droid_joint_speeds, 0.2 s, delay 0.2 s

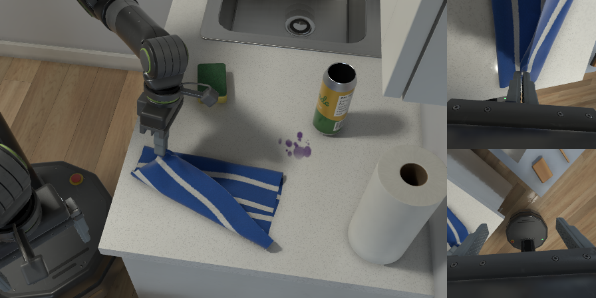R joints 53 -18 63 -6 -115 23, 599 15 1143, 0 0 -100, 0 -100 0, 110. L joints 3 21 103 34 -97 46, 436 292 977, 13 -23 -97, 59 -76 26, 3. Torso joints 945. Camera 972 49 1826, -45 33 -83, 60 80 0

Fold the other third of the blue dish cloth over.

[0.00, 0.01, 0.00, 0.01, 0.00, 0.00, 0.00, -0.37, -0.08, 0.12, -0.04, 0.38, -0.13, 0.95, 0.000]
